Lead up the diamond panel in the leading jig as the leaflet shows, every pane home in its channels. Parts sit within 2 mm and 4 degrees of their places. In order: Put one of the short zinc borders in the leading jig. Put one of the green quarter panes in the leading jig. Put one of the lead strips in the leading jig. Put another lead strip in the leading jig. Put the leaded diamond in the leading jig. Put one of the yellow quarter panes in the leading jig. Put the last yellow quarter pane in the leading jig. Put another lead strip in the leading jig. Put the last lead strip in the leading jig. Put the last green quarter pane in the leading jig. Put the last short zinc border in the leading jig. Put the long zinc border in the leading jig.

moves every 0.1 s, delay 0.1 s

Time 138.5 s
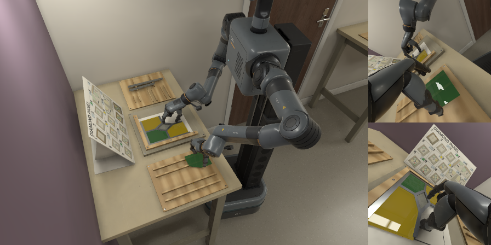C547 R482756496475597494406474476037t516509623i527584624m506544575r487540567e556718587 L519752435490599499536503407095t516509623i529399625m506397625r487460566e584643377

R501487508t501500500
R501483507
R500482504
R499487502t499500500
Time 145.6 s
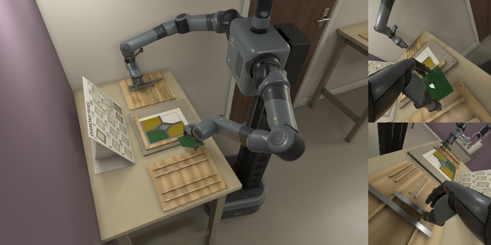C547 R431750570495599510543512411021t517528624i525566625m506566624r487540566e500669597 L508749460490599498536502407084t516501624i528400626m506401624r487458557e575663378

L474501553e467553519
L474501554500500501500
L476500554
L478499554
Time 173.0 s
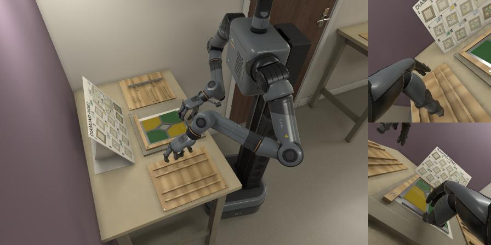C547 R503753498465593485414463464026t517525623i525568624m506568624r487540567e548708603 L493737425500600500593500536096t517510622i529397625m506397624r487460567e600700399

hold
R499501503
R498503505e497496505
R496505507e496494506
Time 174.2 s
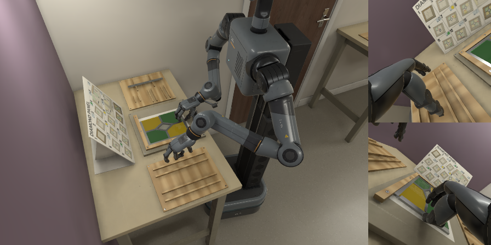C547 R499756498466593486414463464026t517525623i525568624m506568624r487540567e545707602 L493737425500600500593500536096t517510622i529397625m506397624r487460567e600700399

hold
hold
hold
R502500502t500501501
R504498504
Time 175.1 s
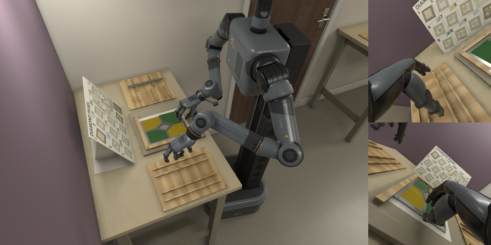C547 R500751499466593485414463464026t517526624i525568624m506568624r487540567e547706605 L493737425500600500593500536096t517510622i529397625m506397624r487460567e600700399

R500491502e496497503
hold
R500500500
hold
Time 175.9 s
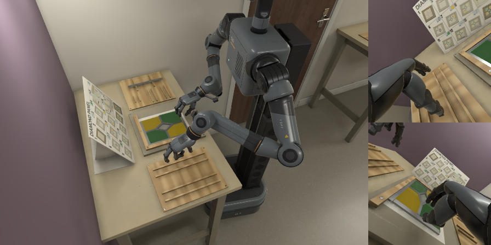C547 R497749501467593485415463462026t517526623i525568624m506568624r487540567e544703607 L493737425500600500593500536096t517510622i529397625m506397624r487460567e600700399

R468505517502490497500
R465505518502489497500
R465505518502490497500e479470514
R464505518502490497500e479471511
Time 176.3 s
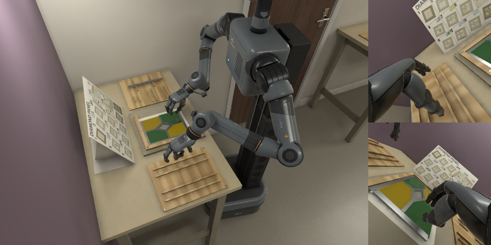C547 R483751509473595483420468448026t517526623i525568624m506568624r487540567e536691614 L493737425500600500593500536096t517510622i529397625m506397624r487460567e600700399

R464506517501491497500e482475507
R471508514501493498500e488484503
R481510509501495499500
R492509502
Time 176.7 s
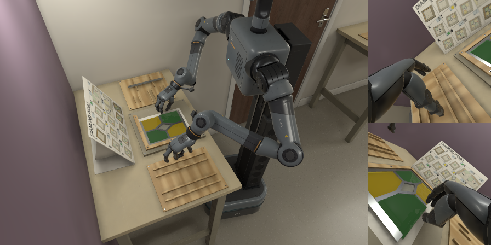C547 R471755515478596482426472439026t517526623i525568624m506568624r487540567e530684616 L493737425500600500593500536096t517510622i529397625m506397624r487460567e600700399

R499506496
R502504492
R503501491
R502500493
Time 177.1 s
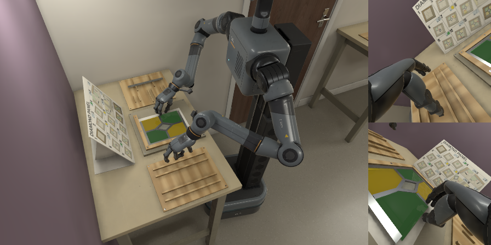C547 R471757512478596482426472439026t517526623i525568624m506568624r487540567e529686614 L493737425500600500593500536096t517510622i529397625m506397624r487460567e600700399

R502500496
hold
R501499502
R501499506
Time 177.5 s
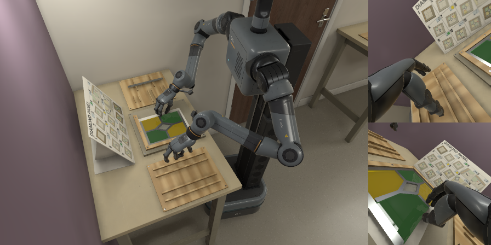C547 R472757511478596482426472439026t517525623i525568624m506568624r487540567e529687614 L493737425500600500593500536096t517510622i529397625m506397624r487460567e600700399

R501498508
R505494507500501500500
R512491504499502500500
R524493499499506502500
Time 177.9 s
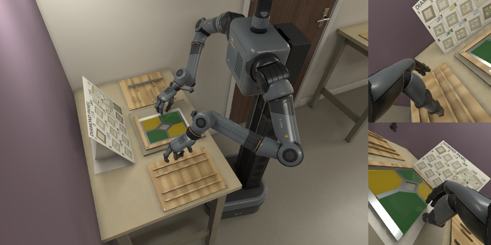C547 R474754514478596482425471440026t517525623i525568624m506568624r487540567e532684616 L493737425500600500593500536096t517510622i529397625m506397624r487460567e600700399

R534497495498509503500e523516501
R540498494497511504500e527520499
R540499494497512504500e529522496
R533502495498510504500
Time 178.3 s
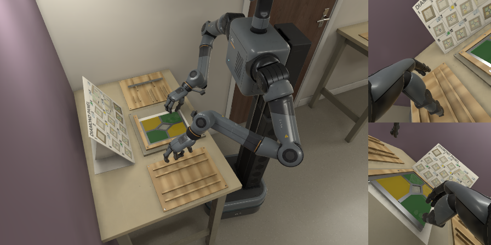C547 R490753512470594483419465454026t517525623i525568624m506568624r487540567e543692616 L493737425500600500593500536096t517510622i529397625m506397624r487460567e600700399

R525505496499508503500
R512507497
R500506496
R494504496500500500500
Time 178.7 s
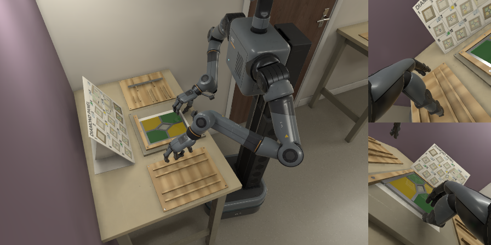C547 R496755510466593484416463460026t517525623i525568624m506568624r487540567e549698613 L493737425500600500593500536096t517510622i529397625m506397624r487460567e600700399

R493502496
R495500497
R497500498
hold
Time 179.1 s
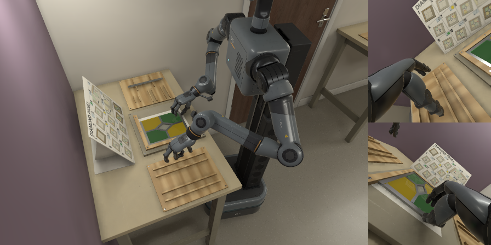C547 R493756509466593484416463460026t517525623i525568624m506568624r487540567e548699612 L493737425500600500593500536096t517510622i529397625m506397624r487460567e600700399

hold
R502499501
R505497503
R506491505
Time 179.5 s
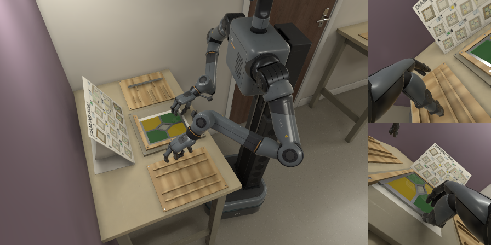C547 R494755509466593484416463460026t517525623i525568624m506568624r487540567e548698613 L493737425500600500593500536096t517510622i529397625m506397624r487460567e600700399

R506484505
R504482504e498491507
R503484502
R501491501
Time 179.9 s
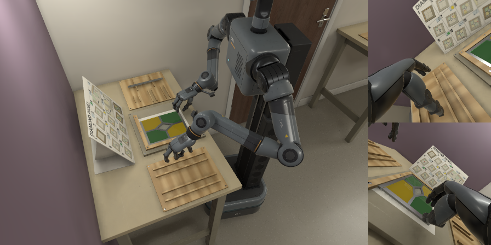C547 R496748511466593484416463460026t517525623i525568624m506568624r487540567e548695615 L493737425500600500593500536096t517510622i529397625m506397624r487460567e600700399

R500497500
hold
hold
R499505504
R497510507500500499500
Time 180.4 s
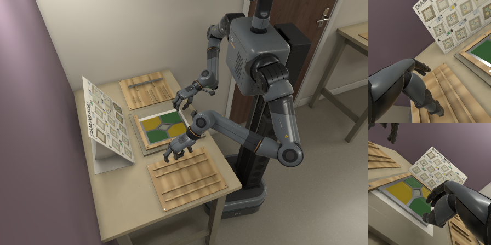C547 R496748511466593484416463460026t517525623i525568624m506568624r487540567e548694616 L493737425500600500593500536096t517510622i529397625m506397624r487460567e600700399

R496516509501500498500
R496520509501500498500
R495517505
R495510500500500499500
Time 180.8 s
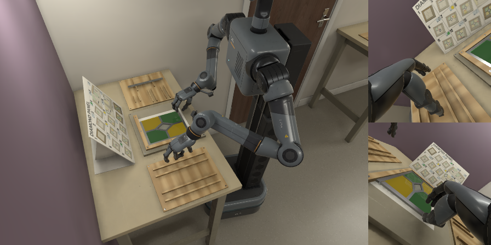C547 R495755515468594485415465460026t517525623i525568624m506568624r487540567e549694616 L493737425500600500593500536096t517510622i529397625m506397624r487460567e600700399

R494504496
R493501495
R493500496
R495500498
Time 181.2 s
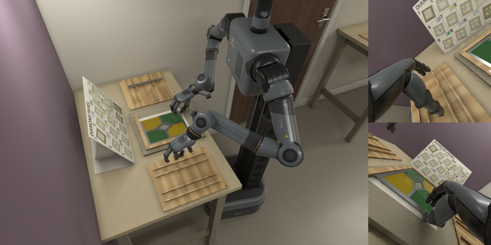C547 R492757513469594485415466460026t517526623i525568624m506568624r487540567e547696615 L493737425500600500593500536096t517510622i529397625m506397624r487460567e600700399

Rt500499501
hold
R502501501e498498501
R504499503
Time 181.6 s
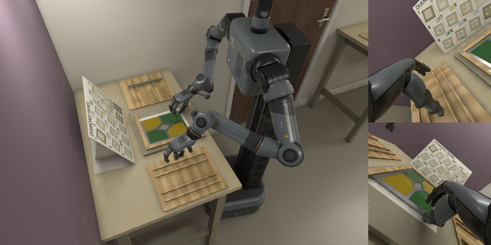C547 R492756513469594485415466460026t517525624i525568624m506568624r487540567e547695615 L493737425500600500593500536096t517510622i529397625m506397624r487460567e600700399

R505492504
R506484504
R505482503
R503484502
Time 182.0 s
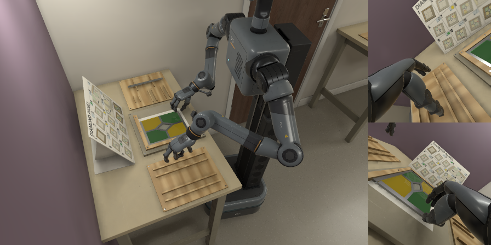C547 R494751515469594485415466460026t517525624i525568624m506568624r487540567e547692617 L493737425500600500593500536096t517510622i529397625m506397624r487460567e600700399

R501491500
R500497500
hold
hold
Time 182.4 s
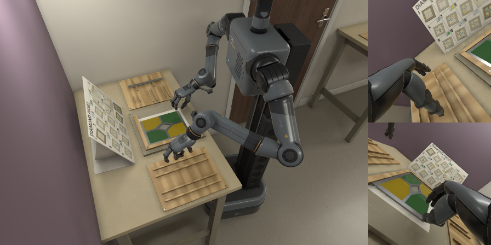C547 R494749515469594485415466460026t517525624i525568624m506568624r487540567e547691618 L493737425500600500593500536096t517510622i529397625m506397624r487460567e600700399

R497500504501503500500
R492500510501507499500
R484500518501513497500
R477500526501519496500e499500500
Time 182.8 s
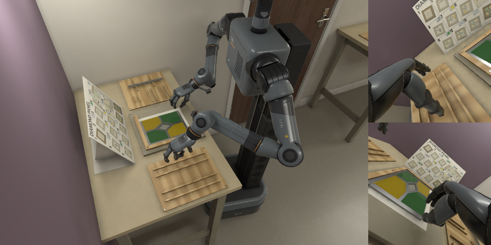C547 R491749519470595489411468468026t517525624i525568624m506568624r487540567e548692618 L493737425500600500593500536096t517510622i529397625m506397624r487460567e600700399

R471500534501524496500e497501499
R467500539501527495500e497503497
R466500541501529494500e497505496
R466499543501529494500e495505495
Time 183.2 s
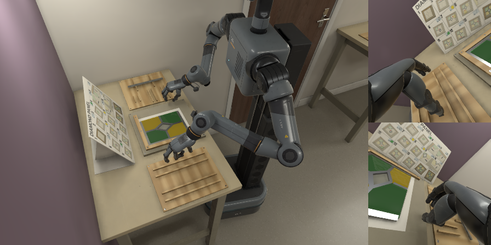C547 R478749536476597500403476505026t517525624i525568624m506568624r487540567e547692617 L493737425500600500593500536096t517510622i529397625m506397624r487460567e600700399

R466499543500529495500e494505494
R465499543499529495500e492507492
R465499541499529495500e489509490
R465499540498529495500e486510487
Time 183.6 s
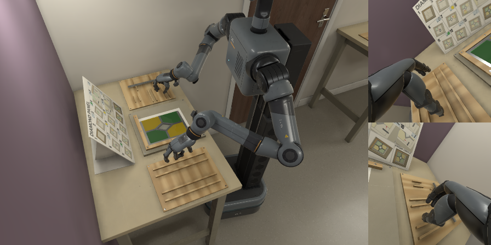C547 R463749554485599507412484545026t517525624i525568624m506568624r487540567e544695614 L493737425500600500593500536096t517510622i529397625m506397624r487460567e600701399

R464498540497529495500e484509486
R464499541497529495500e482508485
R466500540497528496500e481507484
R469501538497526497500e481505485
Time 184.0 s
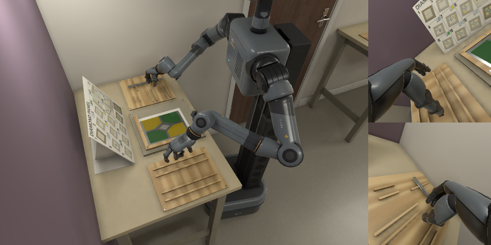C547 R449749572496600506438493578026t517525624i525568624m506568624r487540567e536698608 L493737425500600500593500536096t517510622i529397625m506397624r487460567e600700399

R475502531497521498500
R481502525498517499500
R487502516499511499500
R492502509499506499500
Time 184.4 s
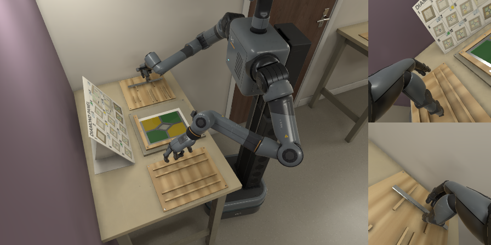C547 R440750582500600502460498591026t517525624i525568624m506568624r487540567e530699604 L493737425500600500593500536096t517510622i529397625m506397624r487460567e600700399

R497501504
R499500501500501501500
hold
R500500500
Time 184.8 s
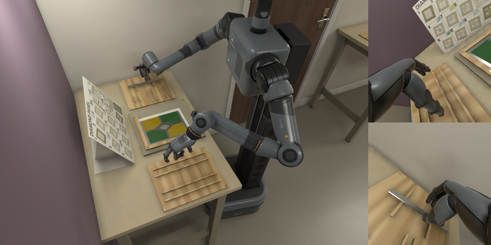C547 R439750583499600502462498592026t517525624i525568624m506568624r487540567e530699603 L493737425500600500593500536096t517510622i529397625m506397624r487460567e600700399

R500501500
R500505500
R500510500
R500515500
R501517500
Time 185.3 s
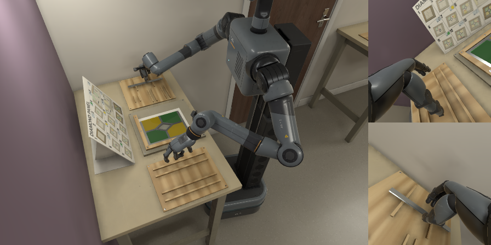C547 R439753583499600502462498592026t517525624i525568624m506568624r487540567e530700602 L493737425500600500593500536096t517510622i529397625m506397624r487460567e600700399

R501515501
R501510501
R500505501
R500501500
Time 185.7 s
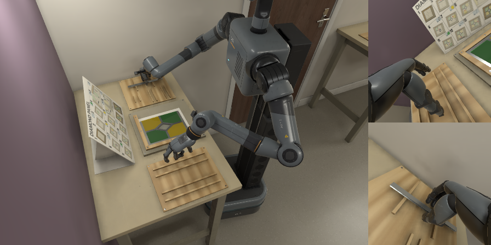C547 R440759584499600502462498592026t517525624i525568624m506568624r487540567e531702601 L493737425500600500593500536096t517510622i529397625m506397624r487460567e600700399

hold
hold
Rt500505499i500499500m500498500
Rt500507499i500497500m500496500
Rm500496500
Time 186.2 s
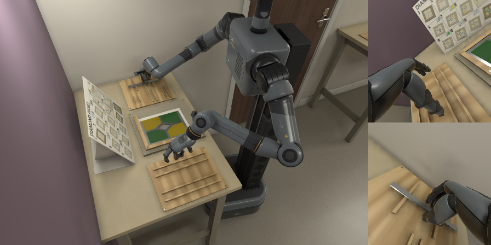C547 R439759584499600502462498592022t517528623i525567624m506567624r487540567e531702601 L493737425500600500593500536096t517510622i529397625m506397624r487460567e600700399

Rt500504500i500497500m500496500
Rt500503500i500496500m500496500
Rt500503500m500496500
Rt500503500i500496500m500496500
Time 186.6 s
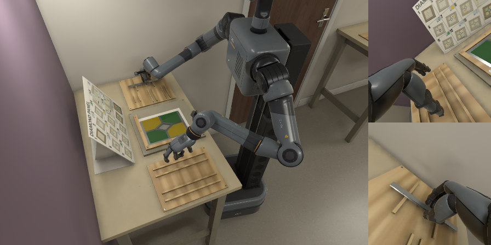C547 R439759584499600502462498592013t517533623i525563624m506562624r487540567e531702601 L493737425500600500593500536096t517510622i529397625m506397624r487460567e600700399

Rt500503500i500496500m500496500
Rt500503500i500496500m500495500
Rt500499500i500496500m500501500
Rt501507498i500498499m500498499r500500499
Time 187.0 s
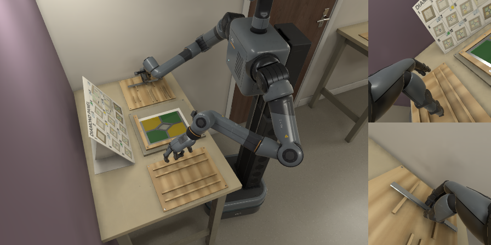C547 R439759584499600502462498592009t517533624i525559625m506559625r487540567e531702601 L493737425500600500593500536096t517510622i529397625m506397624r487460567e600700399

Rt502515495i500495498m500494497r500500497
Rt503522492i499492497m500490496
Rt502519493i499491497r500500497
Rt502519493i499490497r500500497
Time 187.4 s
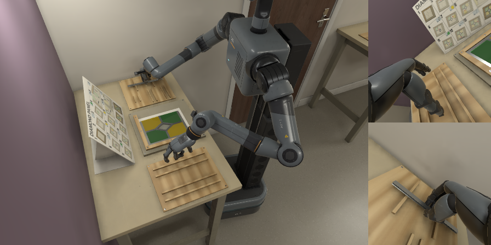C547 R439759584499600502462498592006t517536623i525560624m506559624r487540564e531702601 L493737425500600500593500536096t517510622i529397625m506397624r487460567e600700399

Ri499490496r500500497
Rr500500497
Rr500500497
R499499500
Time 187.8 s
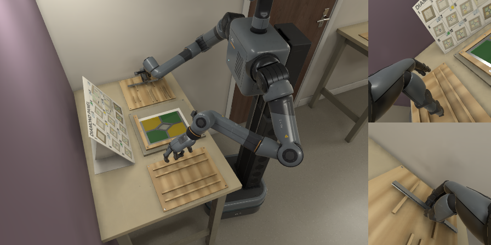C547 R439759584499600502462498592006t517536623i525559624m506559624r487540560e531702601 L493737425500600500593500536096t517510622i529397625m506397624r487460567e600700399

R499496500r500501498
R500492498
R503485491e498496502
R506480483499500499500t502518493m500491495r500501499
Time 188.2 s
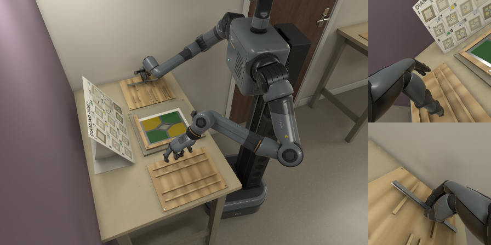C547 R440755582499600502462498592006t517536623i525559624m506559624r487541558e530701602 L493737425500600500593500536096t517510622i529397625m506397624r487460567e600700399

R511480470497500498500
R515483458496500498500
R518490450496500498500m500491496r500501499
R519496448496500498500e495511480
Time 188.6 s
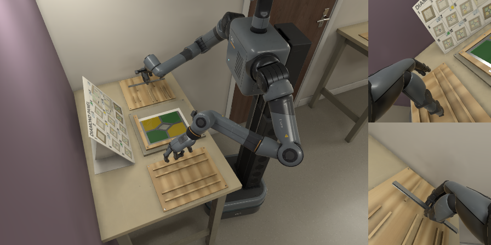C547 R446748566501600497462504592006t517536623i525559624m506558624r487542557e529704597 L493737425500600500593500536096t517510622i529397625m506397624r487460567e600700399

R519498446495500498500e494511478
R518499445495500497500e494512474
R518501444495499497500e494512470
R517502446496499498500e495511469
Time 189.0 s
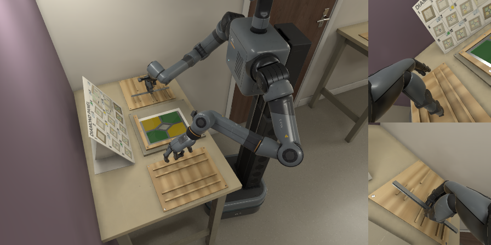C547 R453748542505599490462511592006t517536623i525559624m506558624r486543557e526709586 L493737425500600500593500536096t517510622i529397625m506397624r487460567e600700399

R517504450496500498500e494507474
R517506456496500498500e489499485
R514510467497500498500e491497491
R511512476497500499500e497501490
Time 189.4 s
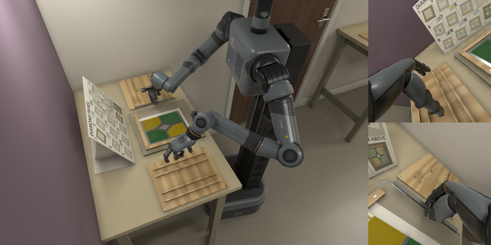C547 R460751523507599485462516591006t517536623i525559624m506558624r486543557e523710578 L493737425500600500593500536096t517510622i529397625m506397624r487460567e600700399

R507511484
R504507491
R502504496499500499500
hold
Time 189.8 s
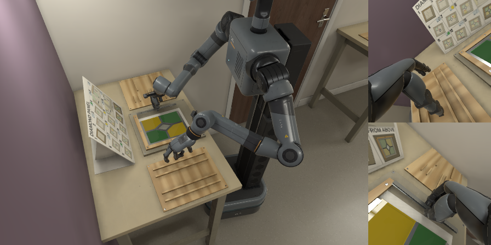C547 R462754518508598483462519591006t517536623i525559624m506558624r486543557e523711575 L493737425500600500593500536096t517510622i529397625m506397624r487460567e600700399

hold
hold
hold
R501503500500499500500
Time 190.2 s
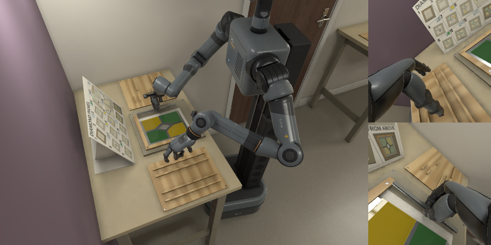C547 R462754518508598483462519591006t517536623i525559624m506558624r486543557e523711575 L493737425500600500593500536096t517510622i529397625m506397624r487460567e600700399

R502506500500498500500
R502508500500498500500
R502507501500498500500
hold
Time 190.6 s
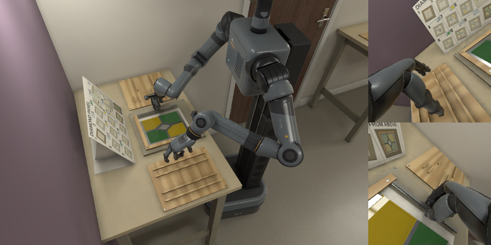C547 R463757518509598483460519589006t517536623i525559624m506558624r486543557e524711576 L493737425500600500593500536096t517510622i529397625m506397624r487460567e600700399

hold
hold
R500500500t500509497i500495498m500495498
Rt500501500i500499500m500499500
Rt500499500i500501500m500501500
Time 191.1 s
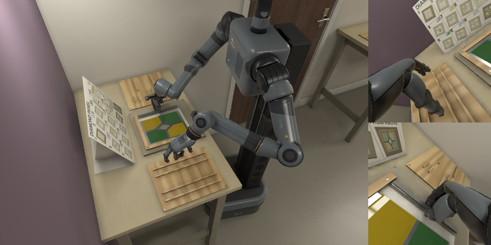C547 R463758518509598483459519589007t517535623i525560624m506559624r486543557e524711576 L493737425500600500593500536096t517510622i529397625m506397624r487460567e600700399

R501500500t500499500i500502500m500502500
Rt500499500i500502500m500502500
Rt500498500i500503500m500503500
Rt500492500i501507500m500507500r500499504
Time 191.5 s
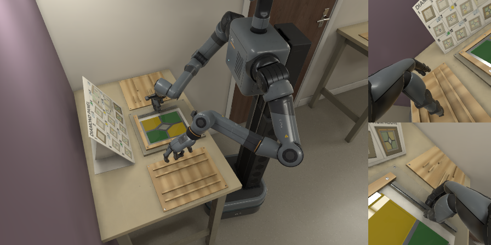C547 R463758518508598483459519589012t517533623i525562624m506561625r486543557e524711576 L493737425500600500593500536096t517510622i529397625m506397624r487460567e600700399

Rr500498506
Rr500497507
Rt500497500m500502500r500499505
Ri500502501r500500504
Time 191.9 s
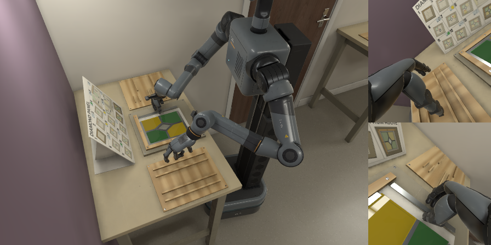C547 R463757518508598483459519589025t517526623i525568624m506568625r487540564e524711576 L493737425500600500593500536096t517510622i529397625m506397624r487460567e600700399

hold
Rr500500502
R500500500499500500500i500502501
R499499501495500498500
R498497502490500495500
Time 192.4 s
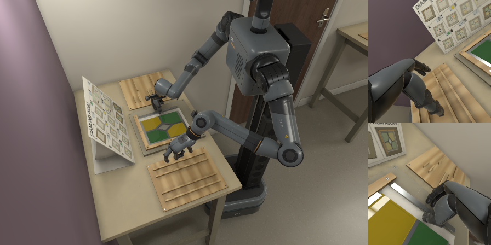C547 R463757518509598481459520589026t517525623i525568625m506568625r487540566e525711577 L493737425500600500593500536096t517510622i529397625m506397624r487460567e600700399

R498496500487500494500
R499497497488500494500
R501498491492499496500i500499499
R503499485496500498500
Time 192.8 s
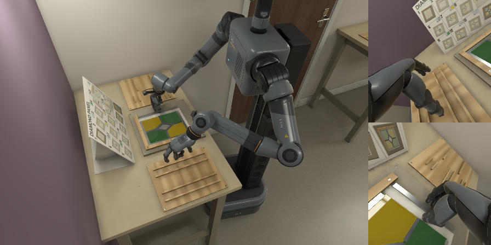C547 R463756517516592465462538584026t517525623i526569625m506568625r487540567e527712578 L493737425500600500593500536096t517510622i529397625m506397624r487460567e600700399

R503500483e496500492
R503500484
R503500487
R503500490
